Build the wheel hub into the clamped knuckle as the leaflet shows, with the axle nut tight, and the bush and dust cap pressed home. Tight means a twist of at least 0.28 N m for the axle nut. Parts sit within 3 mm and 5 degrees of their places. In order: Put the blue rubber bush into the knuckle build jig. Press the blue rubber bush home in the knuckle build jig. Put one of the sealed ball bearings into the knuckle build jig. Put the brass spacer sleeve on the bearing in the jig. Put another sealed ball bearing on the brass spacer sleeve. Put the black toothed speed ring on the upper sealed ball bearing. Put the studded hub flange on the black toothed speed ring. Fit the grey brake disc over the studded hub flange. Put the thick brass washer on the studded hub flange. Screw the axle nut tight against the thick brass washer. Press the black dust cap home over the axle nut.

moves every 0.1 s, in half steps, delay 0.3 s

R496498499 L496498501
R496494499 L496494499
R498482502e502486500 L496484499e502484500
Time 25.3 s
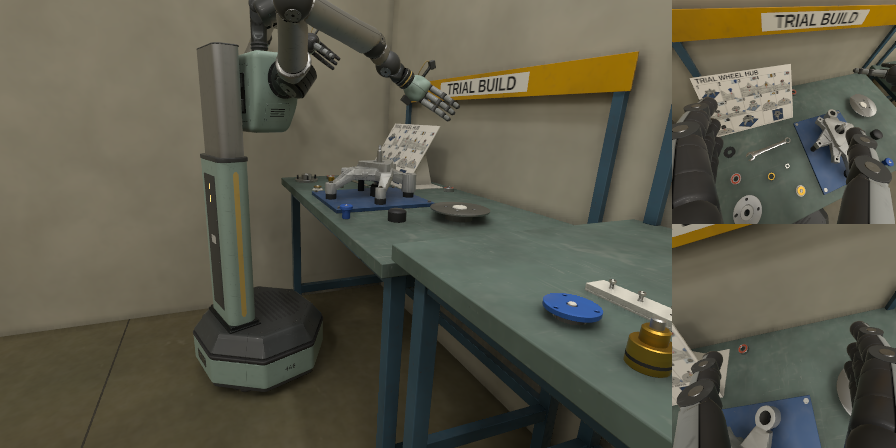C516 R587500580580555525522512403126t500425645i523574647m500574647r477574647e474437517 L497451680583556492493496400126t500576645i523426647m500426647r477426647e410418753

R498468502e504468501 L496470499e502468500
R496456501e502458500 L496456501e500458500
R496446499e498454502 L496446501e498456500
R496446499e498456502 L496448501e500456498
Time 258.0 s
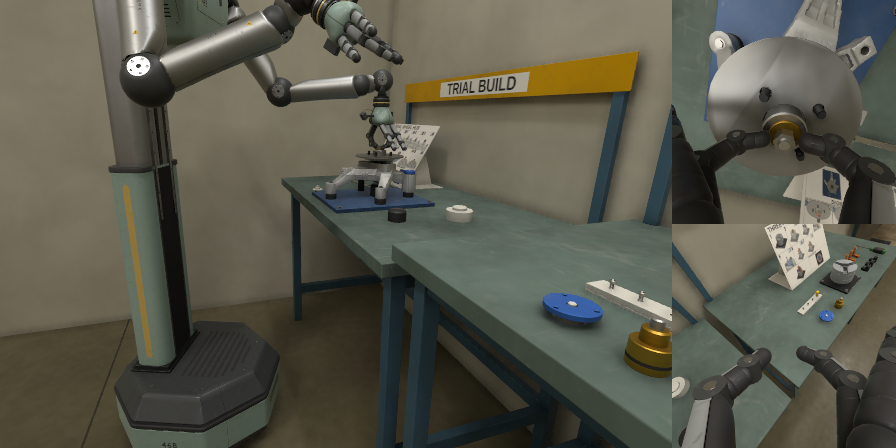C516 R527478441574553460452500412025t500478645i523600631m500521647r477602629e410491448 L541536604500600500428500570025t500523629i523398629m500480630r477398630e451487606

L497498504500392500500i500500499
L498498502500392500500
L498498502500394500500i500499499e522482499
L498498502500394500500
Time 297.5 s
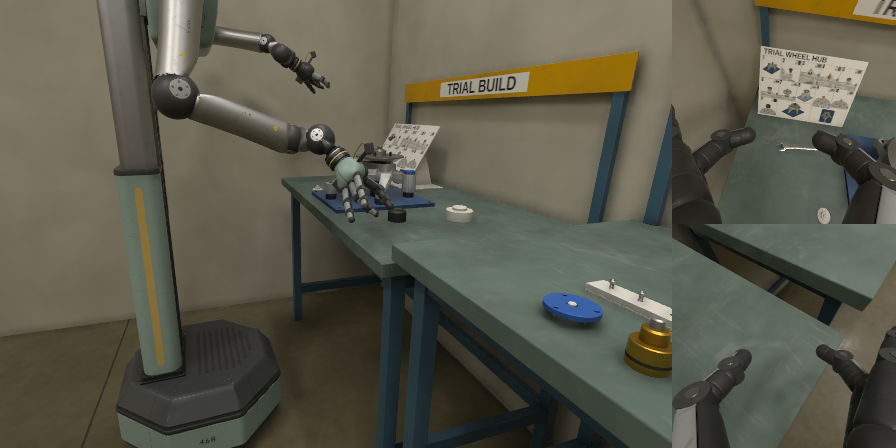C516 R535558482567564464453500412067t500456645i523600631m500541647r477602629e419497472 L480478703575554538545500411054t500537633i523398629m500465635r477399631e352424695

B500500558
L499498494502500500500 B501500549
B501500539
B500500529
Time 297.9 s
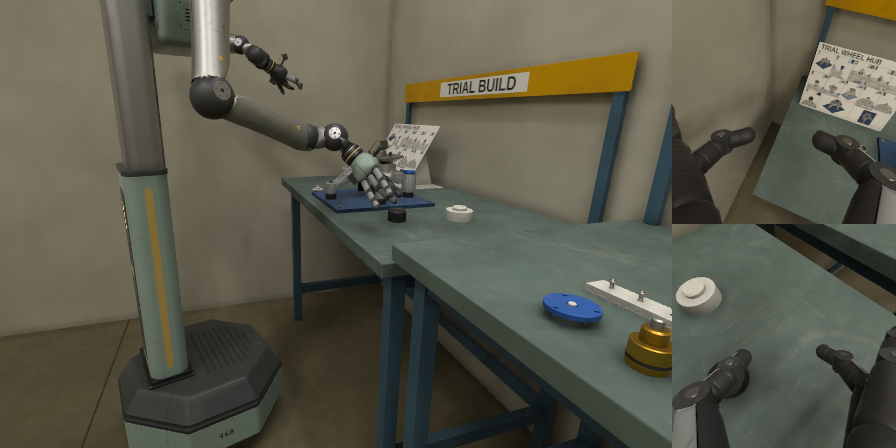C516 R545558515573564478471499404067t500456645i523600631m500541647r477602629e434497481 L447478720566554552562500422054t500537633i523398629m500465635r477399631e323424686

B500500517
hold
L499496496
hold
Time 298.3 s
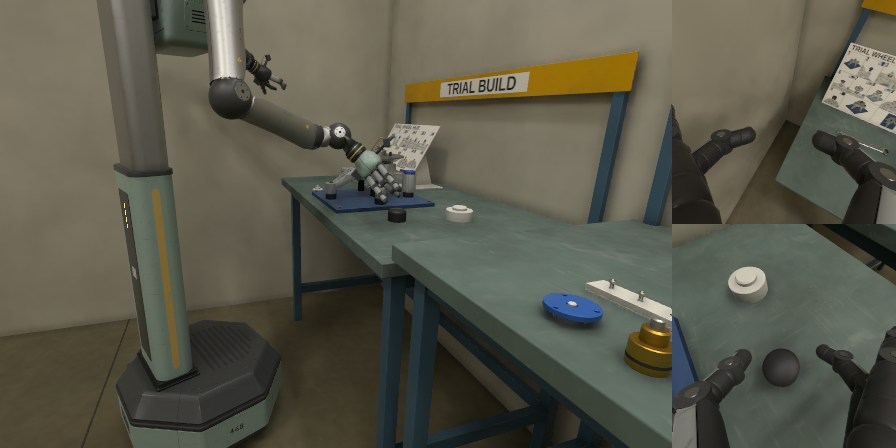C516 R548558530575564485480499402067t500456645i523600631m500541647r477602629e440497486 L432479726561553558569500428054t500537633i523398629m500465635r477399631e311424681

hold
hold
R499512496
R497524494
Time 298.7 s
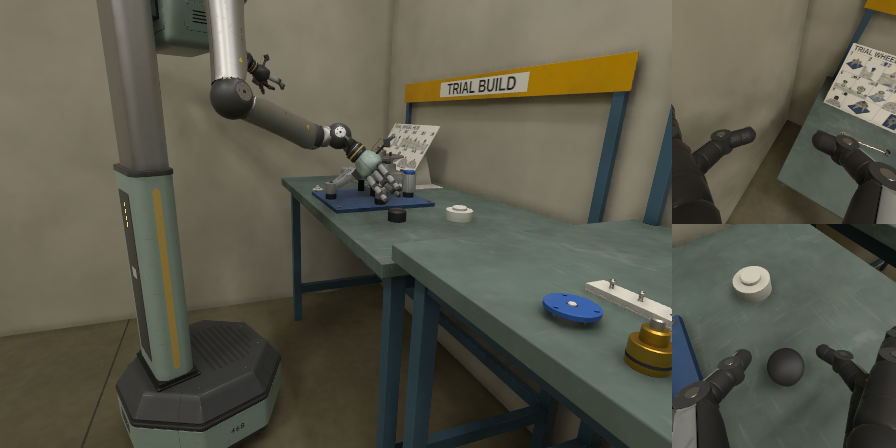C516 R548558530575564485480500402067t500456645i523600631m500541647r477602629e440497486 L432478725561553558569500428054t500537633i523398629m500465635r477399631e311424681

R497526494
R499524494
R499514496
R498504498
hold
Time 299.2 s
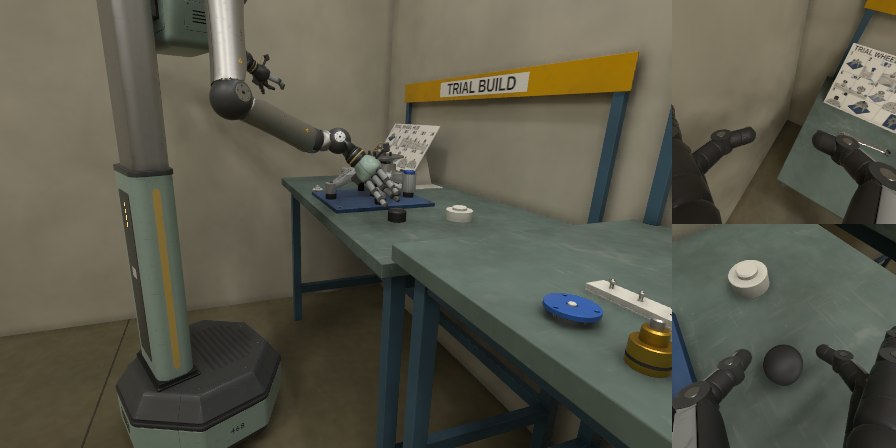C516 R548563529575564485480500402067t500456645i523600631m500541647r477602629e439498487 L432478725561553558569500428054t500537633i523398629m500465635r477399631e311424681

hold
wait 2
R502500500
hold
R500498498
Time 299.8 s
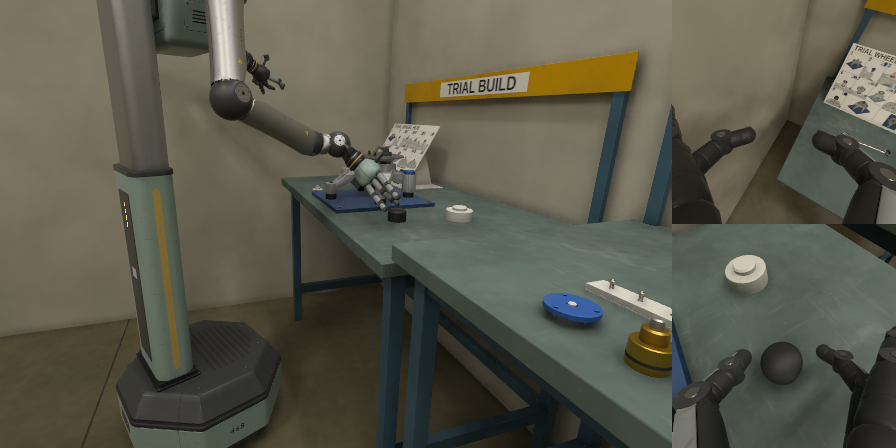C516 R548564529575564485480500402067t500456645i523600631m500541647r477602629e439498488 L432478725561553558569500428054t500537633i523398629m500465635r477399631e311424681

hold
hold
R502516500
R503532505
R501538504
